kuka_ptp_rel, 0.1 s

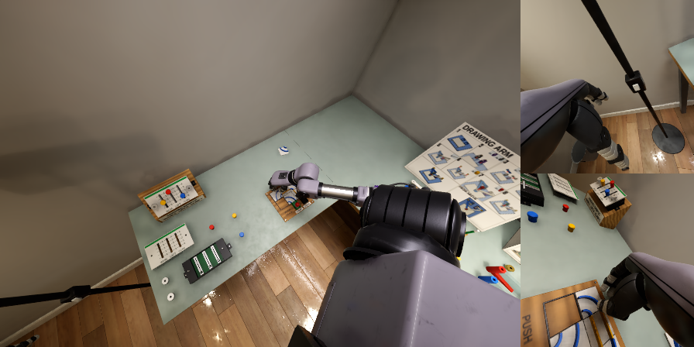R joints -35 37 111 33 -35 -2, 305 -400 55, 1 1 -100, 97 24 2, 14, tips 15 30 124, 22 60 126, 5 58 125, -12 42 58, -28 40 52. L joints 23 23 87 24 -73 -1, 592 425 213, 0 0 -100, -100 0 0, 96, tips 15 12 123, 26 -105 124, 5 -106 125, -16 -106 122, -40 -102 103. Torso joints 647. Base. Camera 193 -55 881, 24 -40 -88, -86 -52 0

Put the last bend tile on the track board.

R: PTP_REL {A1 1.04, A2 -0.13, A3 -1.94, A4 -5.57, A5 -0.40, A6 9.60}
R: GRIP(10.9)
R: SET_ring({ring_x 0.1, ring_y -0.6, ring_z 2.4})
R: SET_little({little_x -0.3, little_y 0.3, little_z 1.3})
